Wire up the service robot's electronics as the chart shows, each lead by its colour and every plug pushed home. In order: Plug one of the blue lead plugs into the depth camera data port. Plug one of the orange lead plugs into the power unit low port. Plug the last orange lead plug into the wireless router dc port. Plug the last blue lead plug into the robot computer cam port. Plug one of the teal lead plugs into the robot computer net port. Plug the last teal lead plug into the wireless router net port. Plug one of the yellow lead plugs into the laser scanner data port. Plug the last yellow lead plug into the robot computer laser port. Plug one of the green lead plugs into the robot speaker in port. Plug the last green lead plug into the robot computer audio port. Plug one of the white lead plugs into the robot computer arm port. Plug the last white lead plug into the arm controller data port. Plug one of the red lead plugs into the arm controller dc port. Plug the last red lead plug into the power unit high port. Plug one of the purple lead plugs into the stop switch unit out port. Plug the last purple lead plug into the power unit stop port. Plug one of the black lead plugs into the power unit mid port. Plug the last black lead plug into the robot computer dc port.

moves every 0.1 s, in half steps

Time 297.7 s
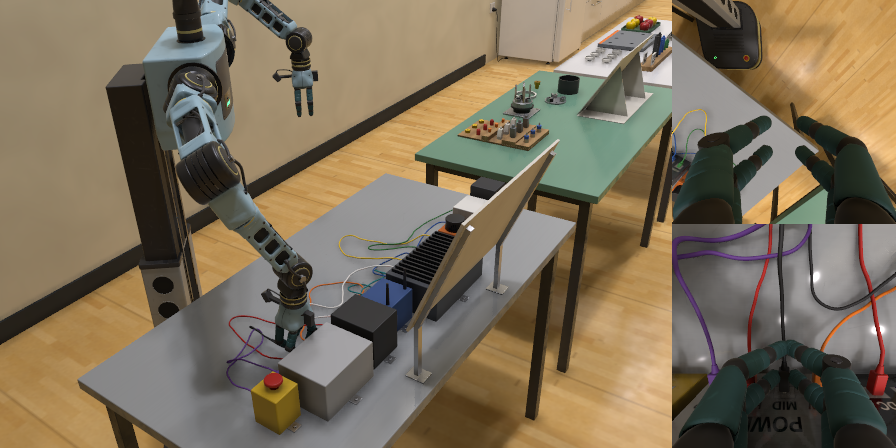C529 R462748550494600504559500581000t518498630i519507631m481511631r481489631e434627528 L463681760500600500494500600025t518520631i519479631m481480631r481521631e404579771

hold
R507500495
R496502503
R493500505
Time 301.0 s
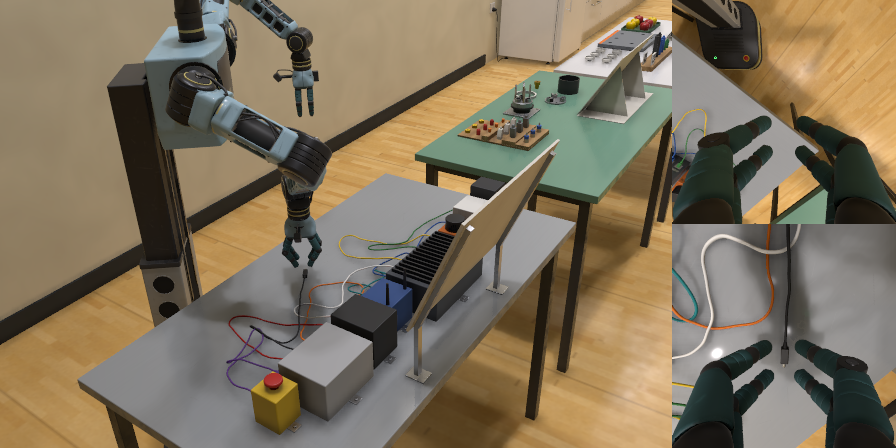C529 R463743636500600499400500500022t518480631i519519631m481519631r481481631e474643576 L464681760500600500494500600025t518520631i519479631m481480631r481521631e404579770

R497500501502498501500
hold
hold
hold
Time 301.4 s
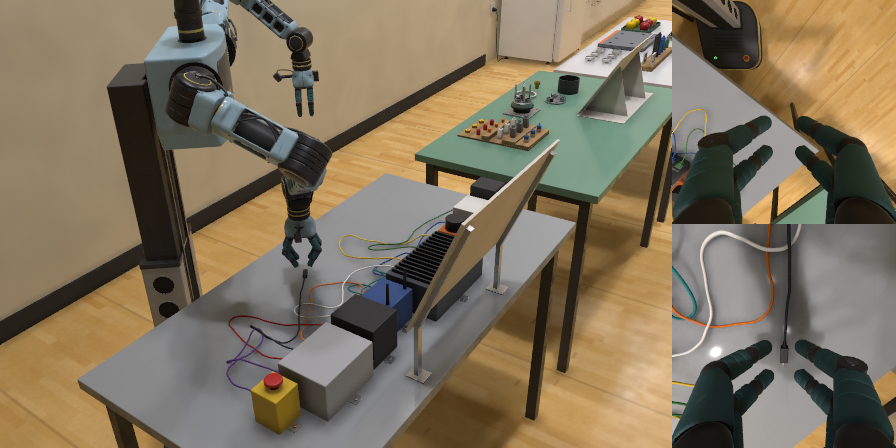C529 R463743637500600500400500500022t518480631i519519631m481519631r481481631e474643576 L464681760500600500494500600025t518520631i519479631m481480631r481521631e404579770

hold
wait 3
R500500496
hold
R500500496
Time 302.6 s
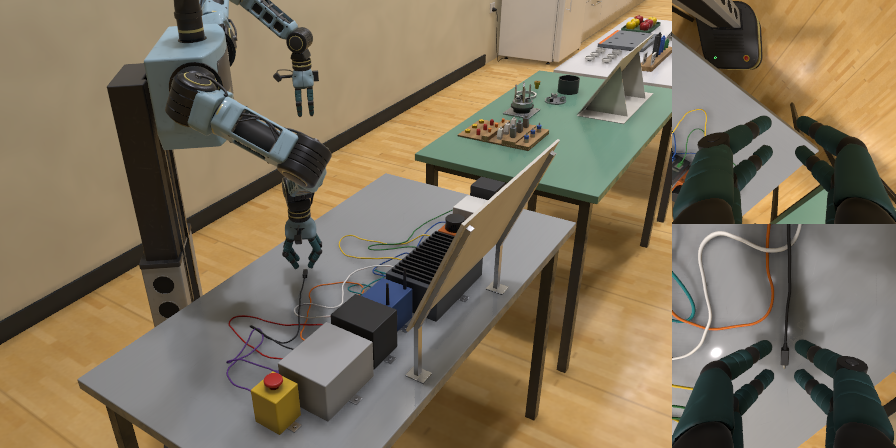C529 R463745636500600500400500502022t518480631i519519631m481519631r481481631e474644576 L464681760500600500494500600025t518520631i519479631m481480631r481521631e404579770

R495572493500512500500
R495570496i500499500r500501500
R495552496501504498500t500504499i500492498m500492498r500508498
R496532498t500504500i500495500m500495500r500505500
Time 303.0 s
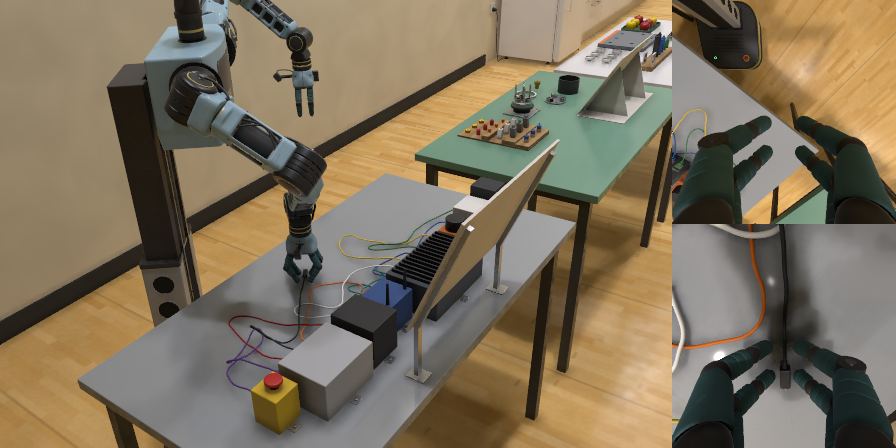C529 R463756635500600499400500506017t518482630i519516631m481516630r481484631e471650578 L464681760500600500494500600025t518520631i519479631m481480631r481521631e404579770

R496516498i500495500r500505500
Rt500503501i500497501m500497501r500504501
Rt500504500i500496500m500496500r500504500
Rt500504500i500495500m500495500r500505500
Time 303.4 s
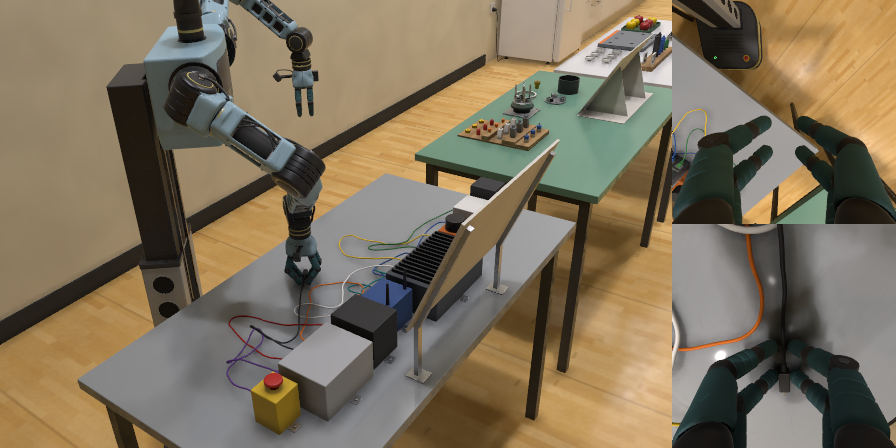C529 R463757636500600500400500506009t518486631i519512631m481514631r481487631e470651579 L464681760500600500494500600025t518520631i519479631m481480631r481521631e404579771

Rt500505500i500495500m500500499r500500499
R499504497t500504500i500495500m500501500
Rt500504500i500495500
Rt500505500i500495500
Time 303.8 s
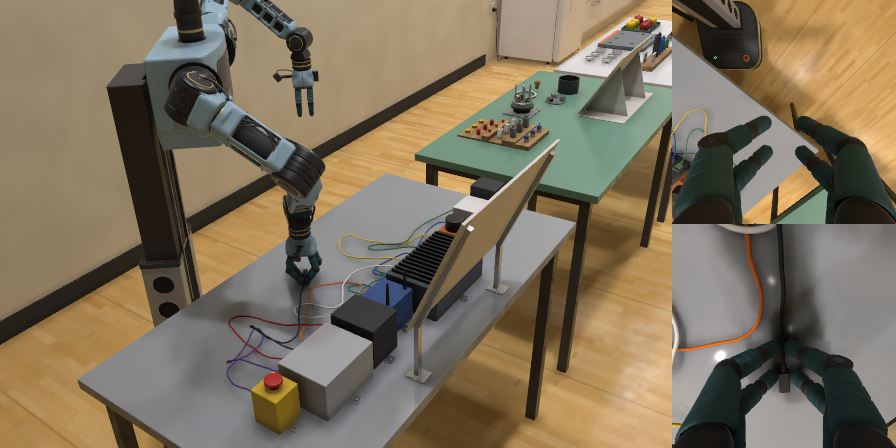C529 R462757636500600500400500506001t518490631i519508631m481514631r481486631e470651579 L464681760500600500494500600025t518520631i519479631m481480631r481521631e404579771

Ri500495500r500499500
Rt500504500i500496500
Rt500513494i500481490m500481492r500518493
Rt500524485i500465475m500465479r500534480
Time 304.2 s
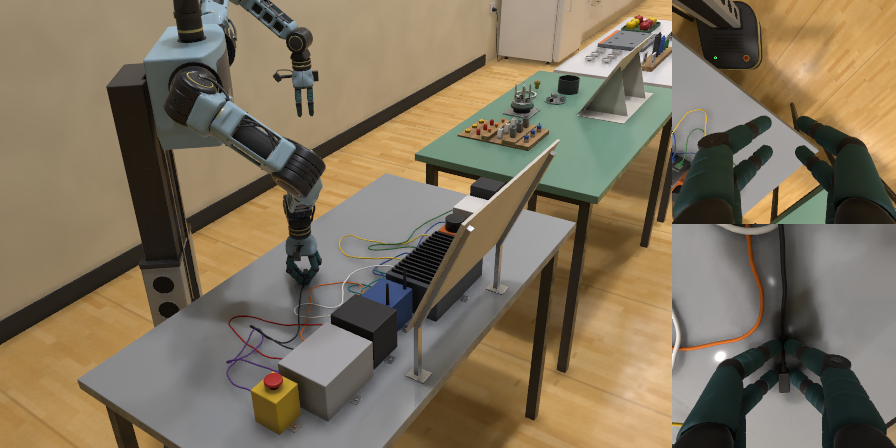C529 R463757636500600499400500506001t518491632i519508632m481512631r481488630e470651579 L464681760500600500494500600025t518520631i519479631m481480631r481521631e404579771

Rt500532477i500456461m500457467r500542468
R499500497i500457462
R499474497i500458463
R501442498500504500500
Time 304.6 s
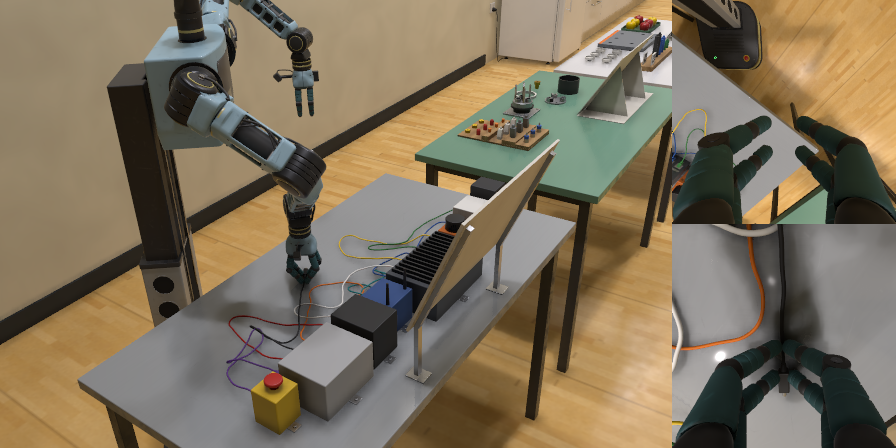C529 R463755636500600500400500507000t518491631i519506631m481511630r481489630e470651579 L464681760500600500494500600025t518520631i519479631m481480631r481521631e404579771

R516416494500528500500
R535412488500560500500e512456457
R554432484499592502500
R569460480499616502500
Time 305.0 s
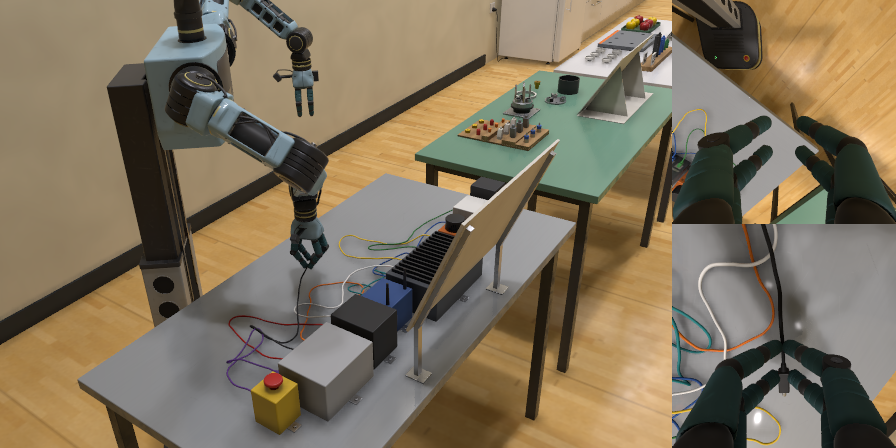C529 R469742634500600499409500540000t518491631i519506631m481511630r481489630e472645572 L464681760500600500494500600025t518520631i519479631m481480631r481521631e404579770

R580484476497628501500
R583496475497634501500
R582500473499636502500
R583500475499636502500e489510490
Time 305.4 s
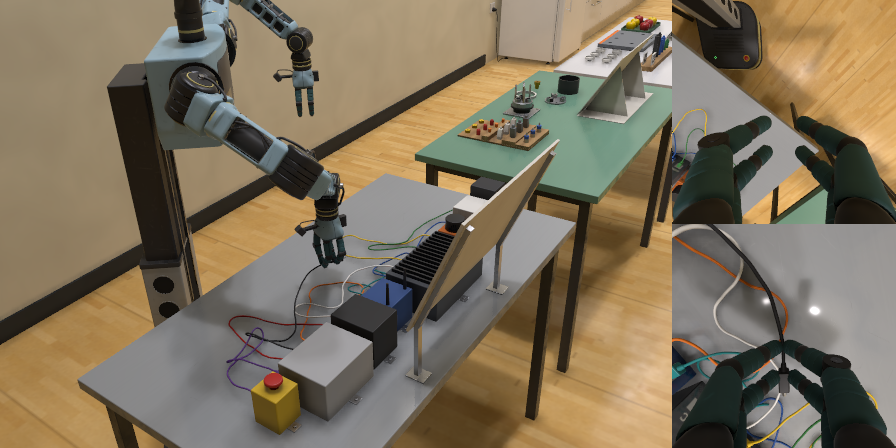C529 R483741630498600499462500593000t518491631i519506631m481511630r481489630e470646568 L464681760500600500494500600025t518520631i519479631m481480631r481521631e404579770

R584500474500636500500
R584502474500634500500
R587512466500624500500
R590524461502610501500
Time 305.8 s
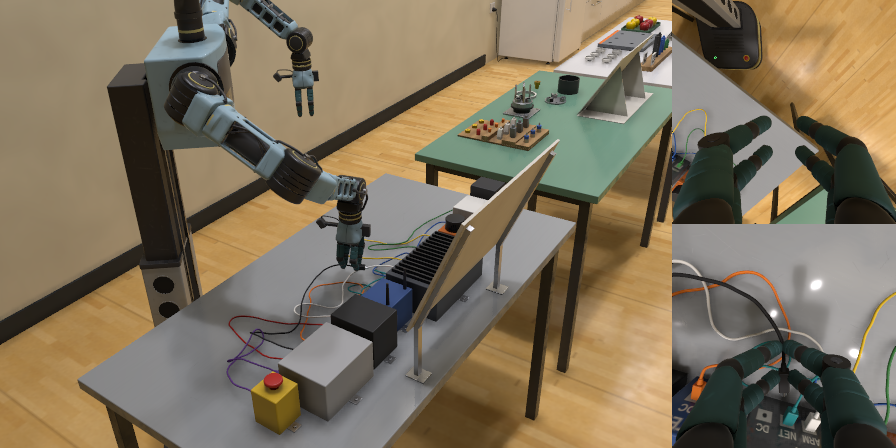C529 R497743626496600500536501593000t518491631i519506631m481511630r481489630e468648567 L464681760500600500494500600025t518520631i519479631m481480631r481521631e404579770

R581534457503578499500t501531479
R564538460501546498500
R541528471
hold
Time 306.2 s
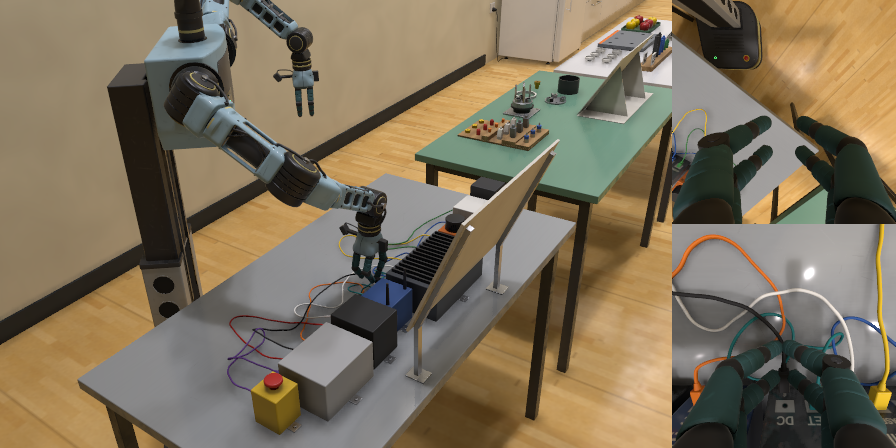C529 R508748620496600502560501580000t518491631i519506631m481511630r481489630e467651570 L464681760500600500494500600025t518520631i519479631m481480631r481521631e404579770

R505504494501502498500
hold
R499500497
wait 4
R504498497500504500500
